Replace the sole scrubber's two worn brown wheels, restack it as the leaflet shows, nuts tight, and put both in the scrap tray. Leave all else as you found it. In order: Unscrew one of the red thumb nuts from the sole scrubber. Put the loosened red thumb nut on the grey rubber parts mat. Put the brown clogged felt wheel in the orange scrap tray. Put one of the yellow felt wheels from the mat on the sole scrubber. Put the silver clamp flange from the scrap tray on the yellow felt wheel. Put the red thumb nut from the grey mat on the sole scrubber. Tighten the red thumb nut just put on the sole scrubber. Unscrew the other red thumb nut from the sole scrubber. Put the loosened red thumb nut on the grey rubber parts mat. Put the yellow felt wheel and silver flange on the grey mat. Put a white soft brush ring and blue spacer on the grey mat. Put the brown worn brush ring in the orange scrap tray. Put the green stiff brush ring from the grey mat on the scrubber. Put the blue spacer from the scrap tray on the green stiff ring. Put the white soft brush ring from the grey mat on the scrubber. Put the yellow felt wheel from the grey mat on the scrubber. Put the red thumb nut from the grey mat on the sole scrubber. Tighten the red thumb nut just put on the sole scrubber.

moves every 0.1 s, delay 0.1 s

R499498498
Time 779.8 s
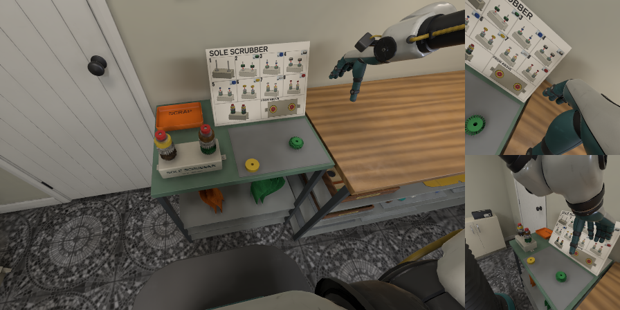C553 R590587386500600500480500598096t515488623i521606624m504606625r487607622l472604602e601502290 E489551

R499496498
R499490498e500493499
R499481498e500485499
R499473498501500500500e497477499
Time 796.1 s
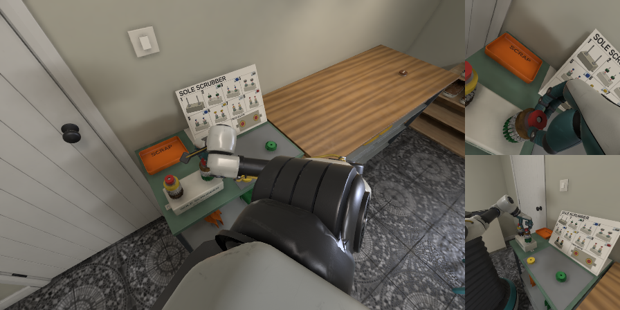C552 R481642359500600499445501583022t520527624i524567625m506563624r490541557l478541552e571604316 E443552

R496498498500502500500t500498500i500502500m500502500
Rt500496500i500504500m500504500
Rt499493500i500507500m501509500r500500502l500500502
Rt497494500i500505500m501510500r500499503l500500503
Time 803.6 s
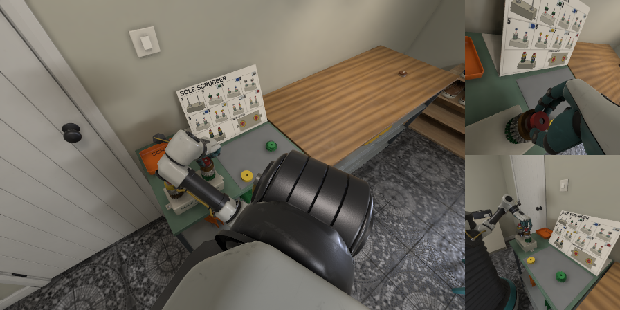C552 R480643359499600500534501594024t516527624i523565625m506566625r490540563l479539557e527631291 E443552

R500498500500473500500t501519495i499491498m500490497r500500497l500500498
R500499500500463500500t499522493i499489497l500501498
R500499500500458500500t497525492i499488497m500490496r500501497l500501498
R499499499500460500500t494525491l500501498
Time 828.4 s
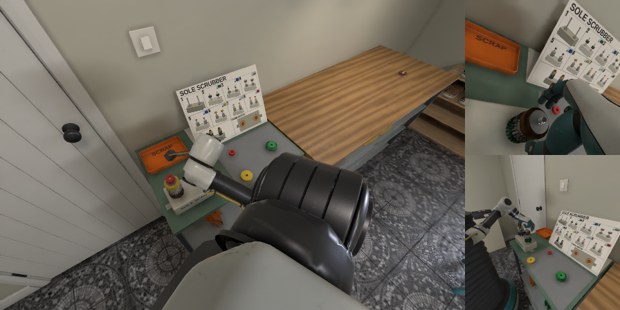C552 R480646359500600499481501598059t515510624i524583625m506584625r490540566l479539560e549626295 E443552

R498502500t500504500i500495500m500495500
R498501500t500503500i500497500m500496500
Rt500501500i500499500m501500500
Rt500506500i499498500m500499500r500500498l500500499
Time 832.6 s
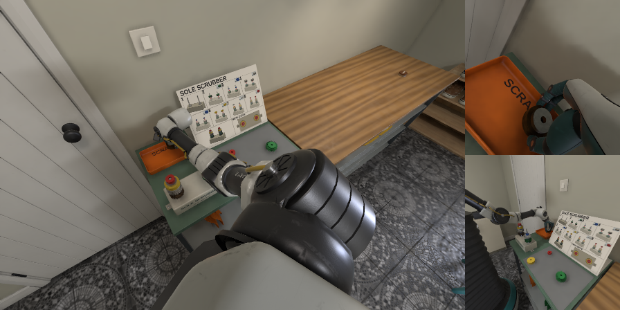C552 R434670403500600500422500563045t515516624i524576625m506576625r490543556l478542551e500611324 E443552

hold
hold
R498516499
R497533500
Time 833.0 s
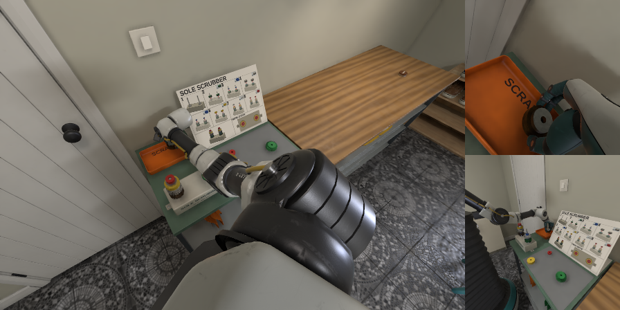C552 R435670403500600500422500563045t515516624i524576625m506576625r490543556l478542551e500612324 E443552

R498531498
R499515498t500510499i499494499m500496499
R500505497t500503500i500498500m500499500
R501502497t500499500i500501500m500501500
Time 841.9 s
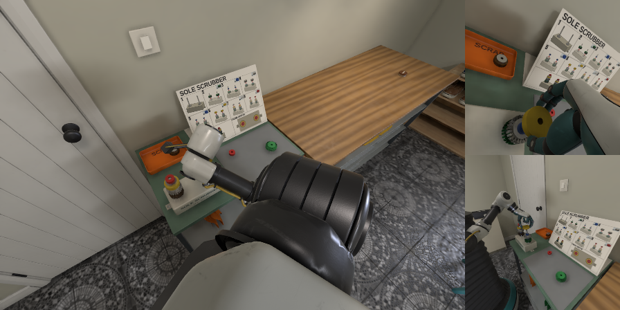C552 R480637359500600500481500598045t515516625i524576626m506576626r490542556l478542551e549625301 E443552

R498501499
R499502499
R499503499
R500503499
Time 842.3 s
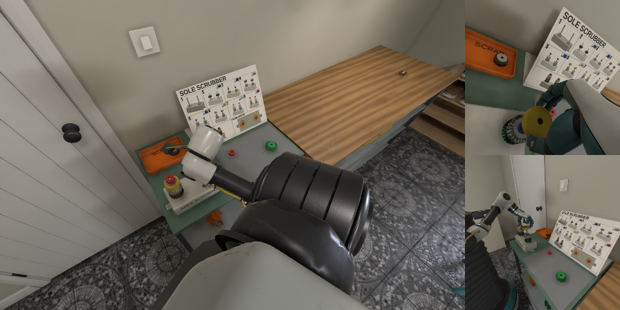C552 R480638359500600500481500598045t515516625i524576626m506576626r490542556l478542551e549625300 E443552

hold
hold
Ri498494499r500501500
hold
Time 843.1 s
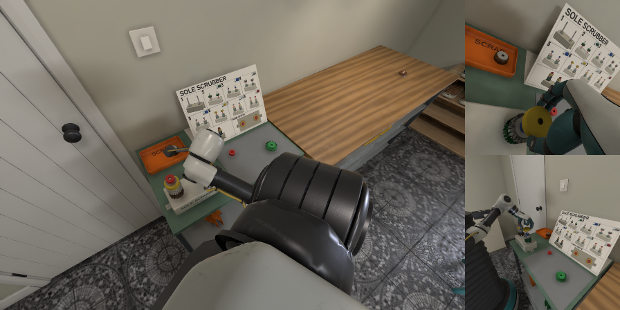C552 R480643359500600500481500598045t516516625i523576625m506576626r490543556l478542551e550626298 E443552

R499507499t500506499i500497499m500497499
R499503499t500499500i500499500m500499500
R499502499t500498500i500502500m500502500
Rt500496500i500504500m500504500
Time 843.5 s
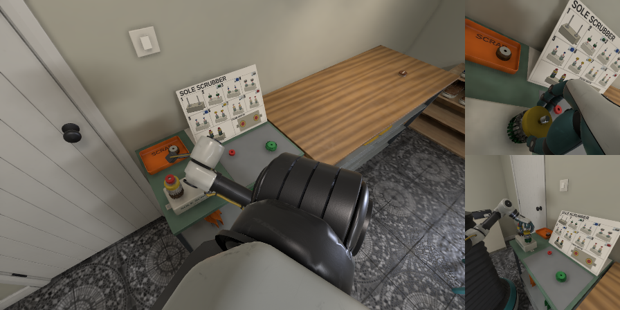C552 R480648359500600500481500598047t516515624i524576625m506577625r490543556l478542551e550626295 E443552

Rt500490500i500511500m500511500r500499502l500499501
Rt500492500r500498504l501497503
Rt500496500i500506500m500506500r500499503l500499504
Ri500501500r500499506l500499503
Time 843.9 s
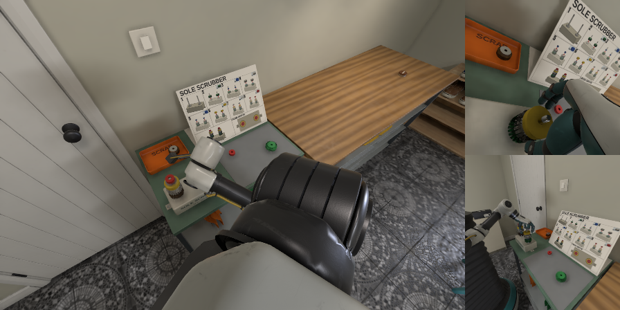C552 R480648359500600500481500598065t515507625i524586625m506586626r490541558l478541552e550627294 E443552

Rr500499505l500501504
Rr500499505l501499504
R499498500r500500502l501499504
Rr500500501
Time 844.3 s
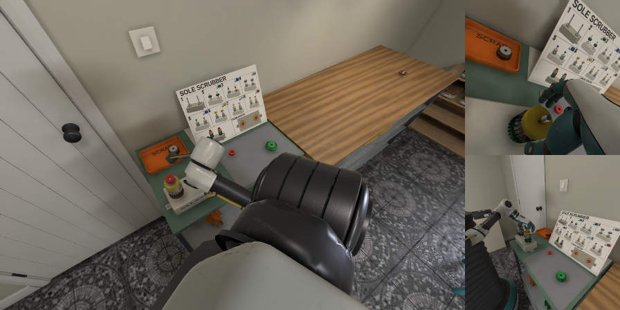C552 R480648359500600500481500598066t515506625i524587625m506588626r490540565l478540557e550626294 E443552

Rr500500501
hold
hold
R499483500
R500467500
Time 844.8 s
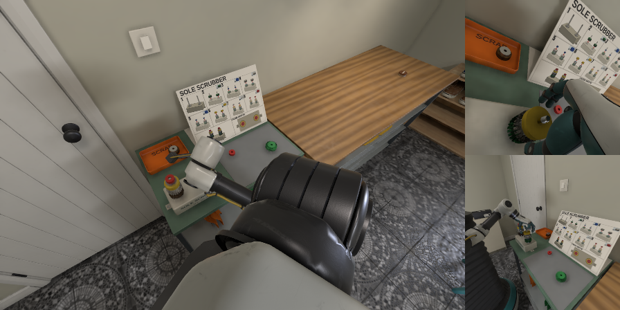C552 R480648359500600500481500598066t515506625i524587625m506588626r490540566l479539560e550626295 E443552

R499459500
R499464499
R499477499
hold
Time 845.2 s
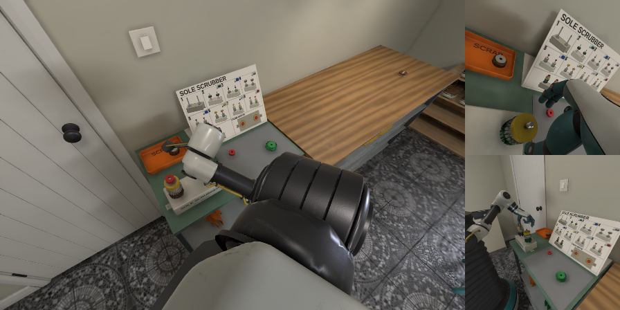C552 R480635359499600500481500598066t515506625i524587625m506588626r490540566l479539560e549624303 E443552

hold
hold
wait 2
Rt500498500i499503500m500494498
Rt500492500i497509500m499478490
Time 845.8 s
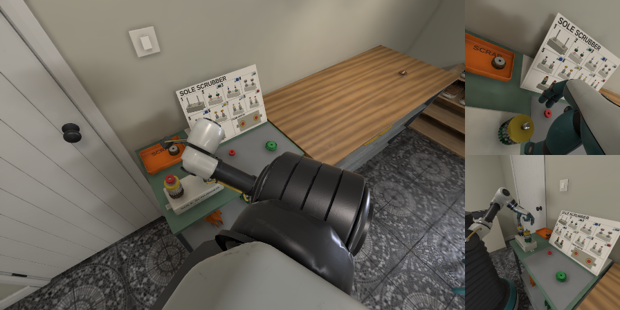C552 R481633359500600500481500598066t515506625i524587625m506588626r490540566l479539560e549623305 E443552

Rt500486500i494514500m499464472
Rt500485498i493514498m500465460
Rt500490498m501481463
hold
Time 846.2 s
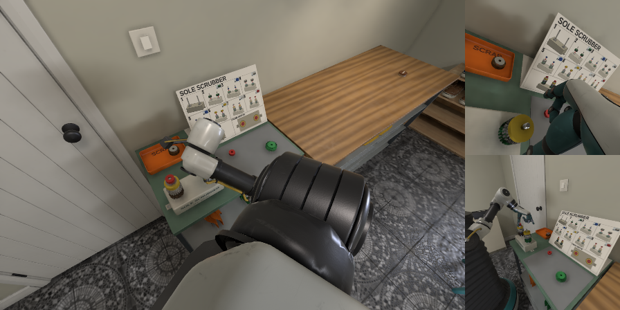C552 R481633359500600500481500598069t515490624i517603625m505546589r490540566l479539560e549623305 E443552

hold
Rm500499497
hold
Rm500500499
hold
Rt500504501i500498501
R494496503500498500500t500507502i500497501
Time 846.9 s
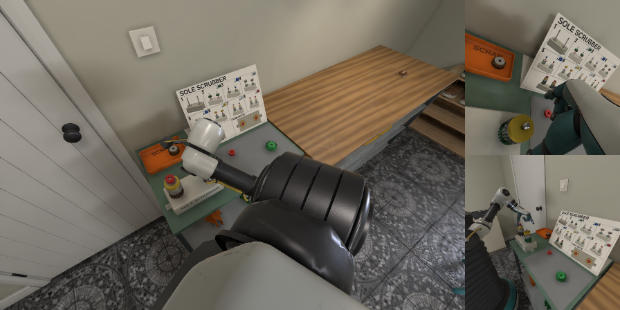C552 R481633359500600500481500598070t515488623i515603625m506544574r490540566l479539560e549623305 E443552

R487493509500496500500t500505501i500499500
R477498520500492500500t500512500i500489500
R467509529500488500500t500511498
R461517536500486500500t500510494i500493497
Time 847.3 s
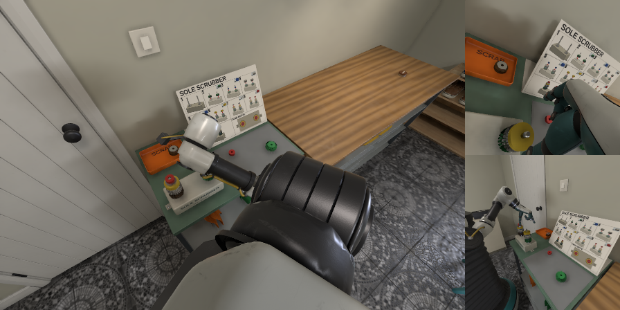C552 R476632363500600499475501597059t515497625i515597626m506544574r490540566l479539560e545623309 E443552

R459521536501486500500t500510488i500491487
R459521536501486500500t500511485i500489483
R459521534501486500500t501510488i501490486
R459521534501485501500i500497494
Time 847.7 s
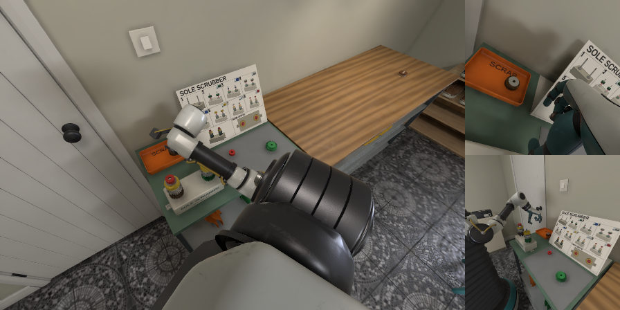C552 R461640377501600499457501590034t516512613i516580614m506544574r490540566l479539560e532623313 E443552

R460523534501485501500i500497499
R463526534501486501500
R465529533501486501500
R469532529501486501500
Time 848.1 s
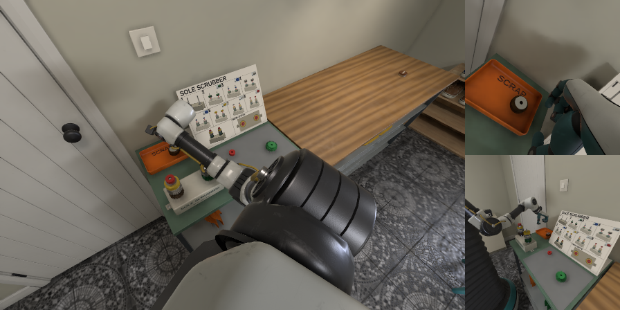C552 R446649391501600499440501580026t517518606i516575608m506544574r490540566l479539560e516620318 E443552

R474535525501487501500
R480535518501488500500
R488533510501490500500
R493525504501493501500
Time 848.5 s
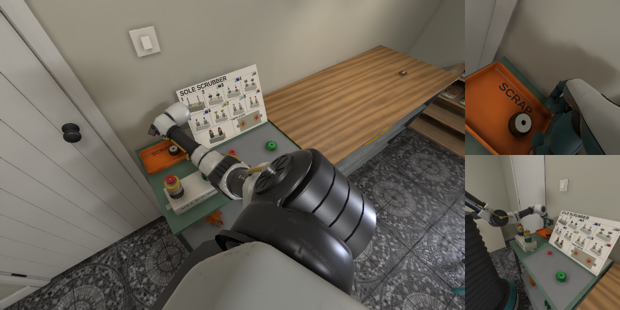C552 R435663402501600499427501568026t517518606i516575608m506544574r490540566l479539560e502613323 E443552

R498513500
R500502499
R501499498501500500500
hold
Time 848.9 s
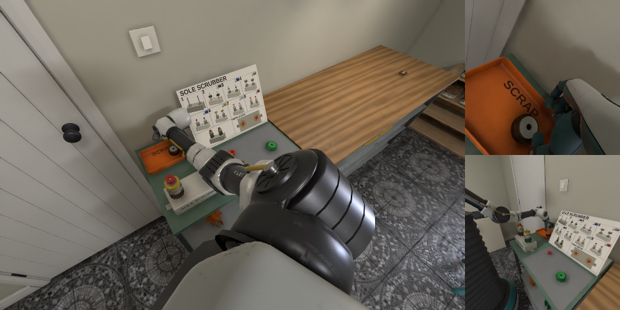C552 R433670403500600499422500563026t517518606i516575608m506544574r490540566l479539560e498610324 E443552

R500499498
R500507498
R501517498
R501524498
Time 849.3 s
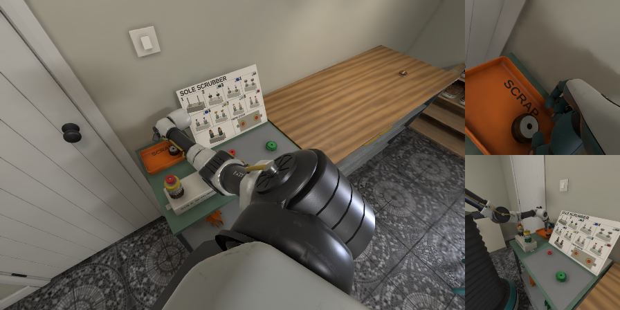C552 R433672403500600500422500563026t517518606i516575608m506544574r490540566l479539560e498610324 E443552

R500525498
R500519497
R501513497
hold
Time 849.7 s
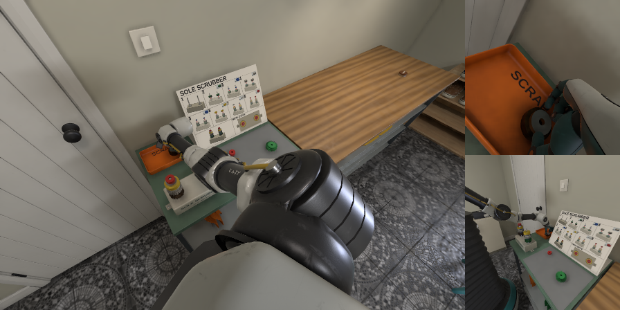C552 R433682403500600499422500563026t517518606i516575608m506544574r490540566l479539560e493607325 E443552

Rt500504500i501495499
Rt500504500
R501502498i500499499
Rt501503501
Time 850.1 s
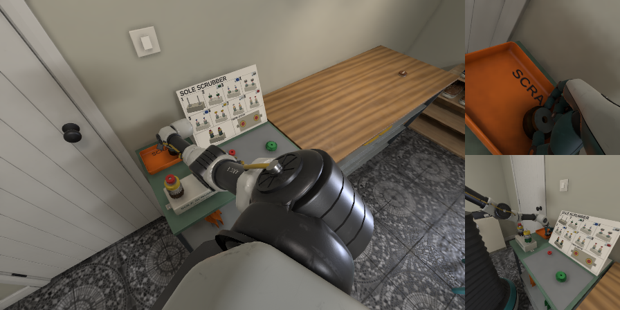C552 R433683404500600500422500563023t516520606i517574608m506544574r490540566l479539560e492606326 E443552

hold
R502501497
Rt500499501i500498500
Rt500502500i501495499m500500498r500500498l500500498
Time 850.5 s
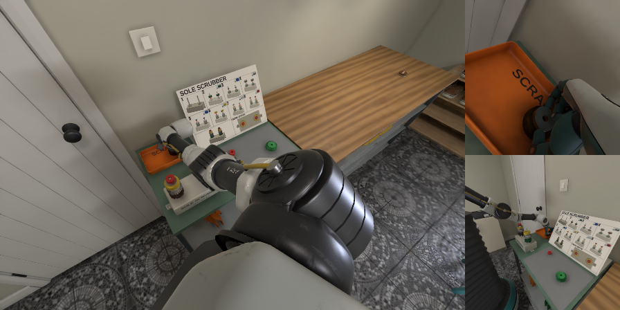C552 R433683404500600500422500563022t516522606i516574607m506544574r490540566l479539560e492606326 E443552

Rt500505499i501492498m500500497r500500497
R502500497i501492497m500500497r500500497l501500497
R502500497t501506499i501491497m500500497r500500497
Rt501506499i501492498m500500497r500500497l501501497
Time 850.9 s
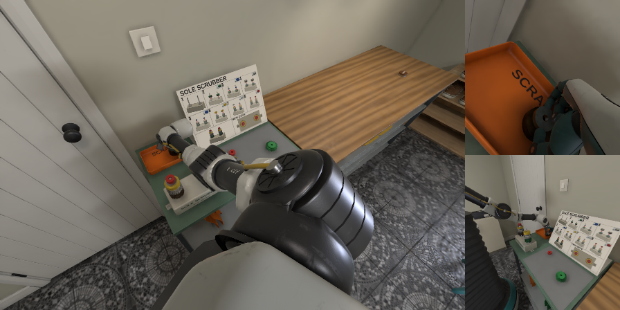C552 R433683403500600500422500563019t516523605i517572607m506544572r490540564l479539557e492606325 E443552

Rm500500497r500500497
Rm500500497r500500497l500500498
Rm500500497r500500497l500500498
R502494498
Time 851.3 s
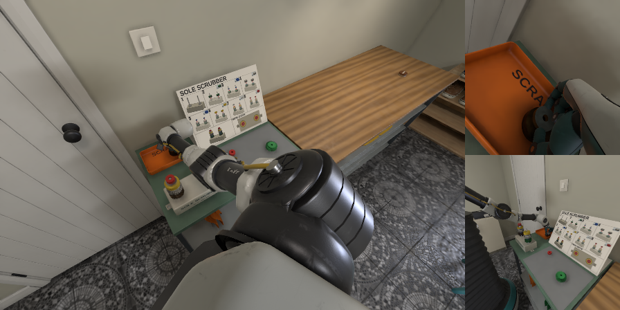C552 R433683403500600500422500563019t517524605i517571607m506544568r491540560l479540554e492606325 E443552

R502481497m500500497r499501498l500501498
R505469495500502500500
R511465488500506500500
R516468482500509500500m500501498r500501499l500501499
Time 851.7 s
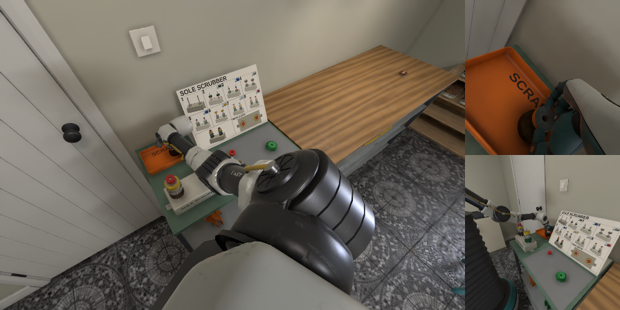C552 R434677402500600500423500564019t517524606i517571607m506544564r490540557l479541552e497610323 E443552

R522468476500510500500
R528467471500512500500
R533466468500513500500r500502499
R534465466499514500500
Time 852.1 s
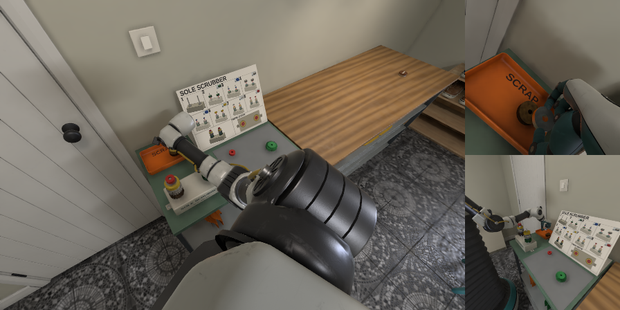C552 R442665394500600500432500574019t517523606i517571607m506545562r490541556l478542551e512620316 E443552

R534464467499514500500
R535464467499514499500
R535466467499514499500
R535466467499514499500
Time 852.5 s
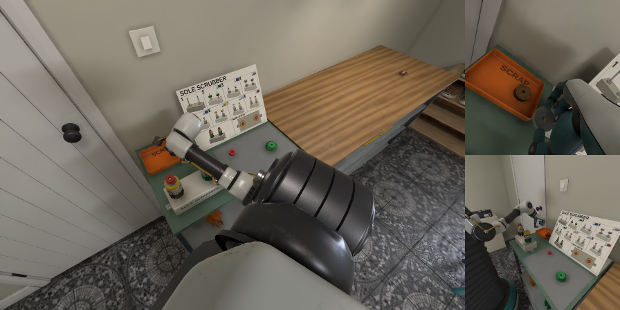C552 R456651382499600500448499585019t517523606i517571607m506545562r490543556l478542551e528624311 E443552

R535466467499514500500
R535468467500513500500
R534478467499513499500
R531490469499512499500
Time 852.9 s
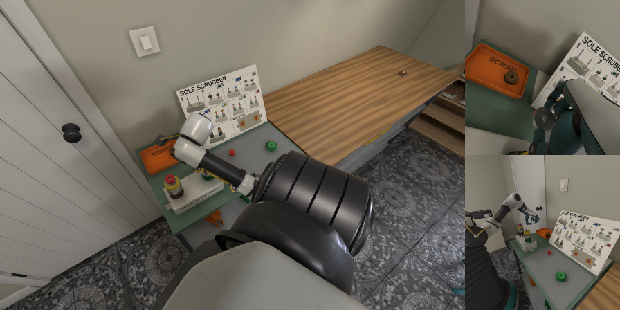C552 R470638369499600500465499594019t517523606i517571607m506545562r490543556l478542551e542624308 E443552

R523504475499510499500
R514515485499508499500
R506517493499506499500
hold
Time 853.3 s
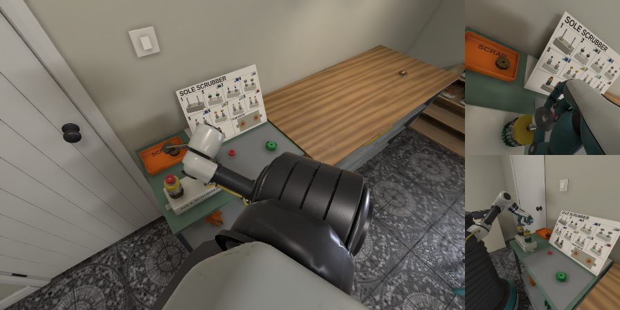C552 R480638359499600500479500598019t517523606i517571607m506545562r490543556l478542551e549625301 E443552

hold
hold
R499499499
R499500498
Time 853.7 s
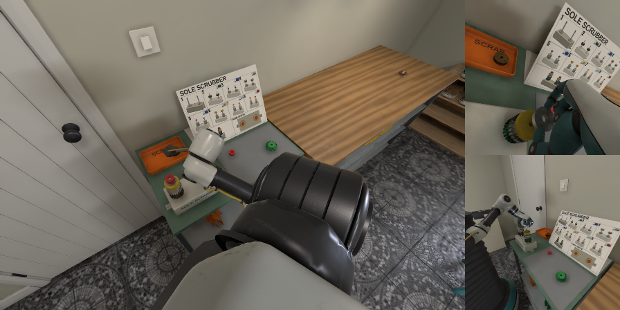C552 R481641359500600499481501598019t517523606i517571607m506545562r490543556l478542551e550625299 E443552

R498503498
R498506498
R498506499
R499504500
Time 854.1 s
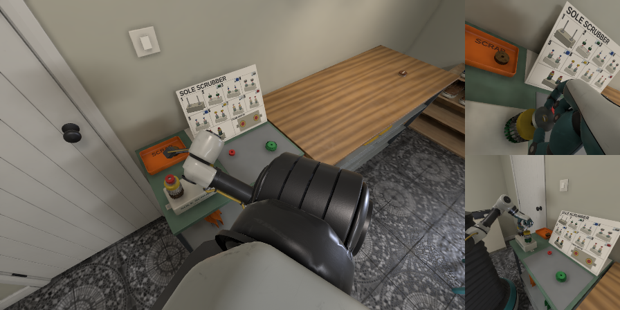C552 R480642359500600499481501598019t517523606i517571607m506545562r490543556l478542551e549626297 E443552

R499502500
R499502499
R499503499
R499503499
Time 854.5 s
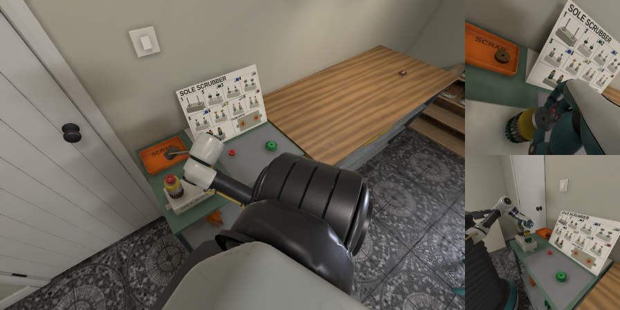C552 R480644359500600499481501598019t517523606i517571607m506545562r490543556l478542551e549626296 E443552

R499502500
hold
hold
R499500499
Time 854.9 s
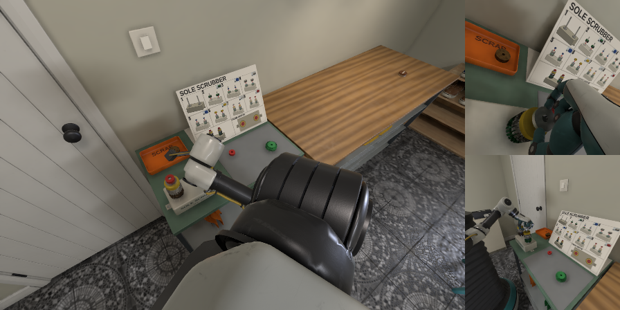C552 R480645359500600499481501598019t517523606i517571607m506545562r490543556l478542551e549626296 E443552

R499503498
R500507498
R500507499
R499506500t500505499i501495499
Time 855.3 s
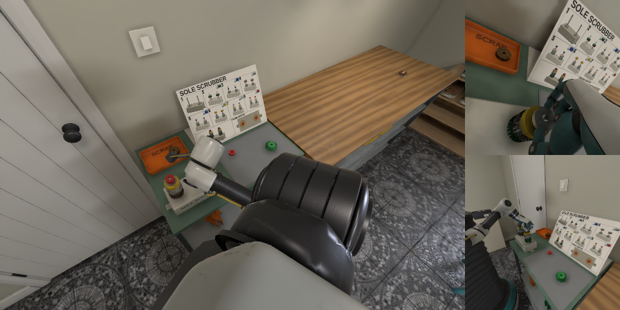C552 R481648359500600499481501598019t517524606i517571607m506545562r490543556l478542551e550626295 E443552

R498504499t500502500i500498500
R498502499t500499500i500501500
Rt500496500i500503500
R499499500t499495500i499504499
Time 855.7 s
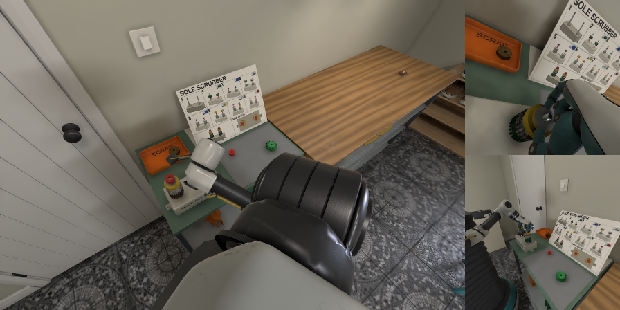C552 R480649359500600499481501598021t517523606i517572608m506545562r490543556l478542551e550627294 E443552

Rt498493501i499507500m500499505r500498504l500500503
Rt499495501i499505500m500499506r500499504l500499503
R499499499i500502500m500500507r500498507l501498506
R499489499t501500500m500500506l500499503
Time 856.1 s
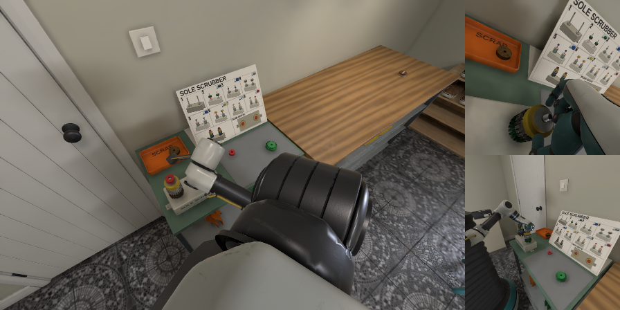C552 R480649359500600499481501598031t515515607i516579608m506544567r490541559l478541554e550627294 E443552

R499472499m500500505r500500503l500500503
R498459500r500500502l500500502
R498458499m500500502r500500502
R498469499
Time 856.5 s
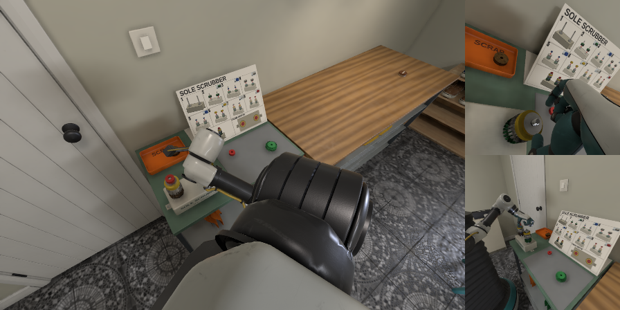C552 R480638359499600500481500598030t516516607i516578607m506544573r490540564l478540558e549625299 E443552

R499483499r500500501l500500501
Rr500500501
Rl501499501
hold
